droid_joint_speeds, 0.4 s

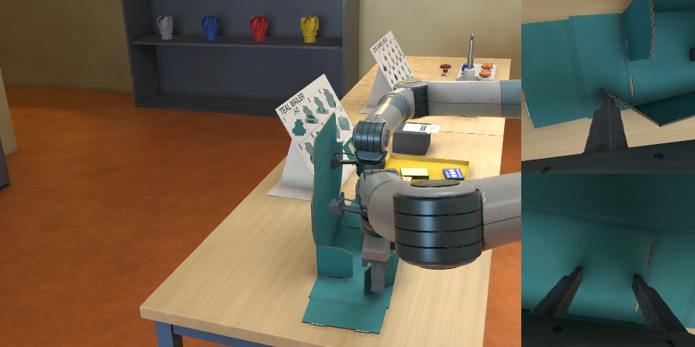R joints 83 21 -89 108 -97 91 -95, 531 -27 795, 0 0 -100, 5 -100 0, 80. L joints 106 56 -118 131 90 -58 76, 465 209 814, 5 -27 -96, 5 -96 27, 0. Torso joints 586. Base. Camera 282 1271 1511, 35 -86 -38, -93 -35 -5

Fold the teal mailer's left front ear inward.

[0.04, 0.00, 0.03, 0.01, 0.04, 0.03, 0.01, 0.37, 0.01, -0.36, 0.05, -0.32, 0.45, -0.03, -0.16, 1.00, -0.026, 0.000, 0.000, 0.000]
